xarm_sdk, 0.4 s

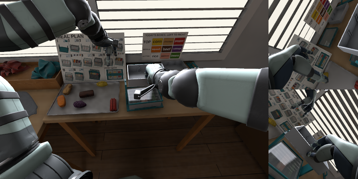R 477 98 209, 36 18 -91, 80 45 40, 0, tips 13 32 104, 20 44 105, 4 43 105, -8 36 47. L 540 299 231, -1 0 -100, -100 -10 1, 56, tips 12 8 104, 12 -86 105, 5 -37 62, -8 -34 55. Base. Head 21 46. Camera 129 31 515, 65 25 -72, 35 -94 0
right.set_servo_cartesian([477.0, 98.1, 209.2, 156.1, 0.8, 118.9])
right.set_gripper_position(0)
right.move_thumb(12.9, 32.0, 103.6)
right.move_index(19.7, 43.9, 105.0)
right.move_middle(3.8, 42.5, 105.4)
right.move_ring(-8.4, 35.8, 46.5)
left.set_servo_cartesian([540.1, 298.9, 230.6, 179.6, 0.3, -84.4])
left.set_gripper_position(592)
left.move_thumb(12.3, 7.5, 104.1)
left.move_index(12.4, -85.8, 104.9)
left.move_middle(5.3, -36.6, 61.9)
left.move_ring(-8.2, -33.7, 55.1)
base.move(0.0, 0.0, 0.0)
head.move(20.7, 45.8)

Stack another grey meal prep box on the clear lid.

right.set_servo_cartesian([479.0, 98.6, 162.5, 152.6, 1.5, 121.7])
right.move_thumb(13.0, 45.0, 99.6)
right.move_index(18.0, 36.7, 102.1)
right.move_middle(4.6, 34.7, 101.0)
right.move_ring(-8.3, 35.4, 46.9)
left.set_servo_cartesian([540.2, 298.6, 230.6, 179.6, 0.3, -84.4])
left.set_gripper_position(591)
left.move_thumb(12.4, 7.4, 104.1)
left.move_index(12.3, -85.7, 104.5)
left.move_middle(5.3, -36.6, 62.0)
left.move_ring(-8.3, -33.9, 54.8)
base.move(0.2, -0.1, 0.0)
